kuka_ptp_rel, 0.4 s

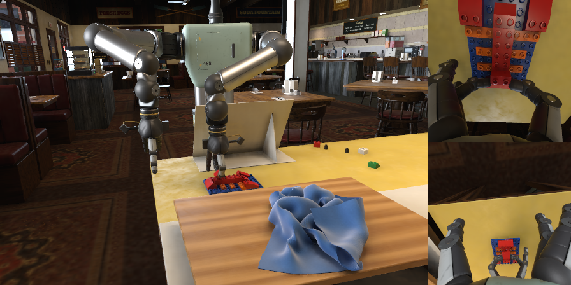R joints 99 44 -116 94 -70 5 -45, 549 -289 122, 0 0 -100, -100 -8 0, 126, tips 0 -76 145, 23 102 129, 0 73 147, -23 102 129. L joints 85 -5 -111 69 -69 3 -10, 519 -70 46, 0 0 -100, 100 8 0, 26, tips 0 24 128, 23 -79 144, 0 -20 130, -23 -79 145. Torso joints 745. Base. Camera 1564 -204 450, -96 11 -26, 12 99 -3

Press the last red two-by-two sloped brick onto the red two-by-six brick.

L: PTP_REL {A1 -0.28, A2 -0.35, A3 -0.14, A4 -0.46, A5 0.14, A6 -0.06, A7 -0.06}
L: GRIP(10.9)
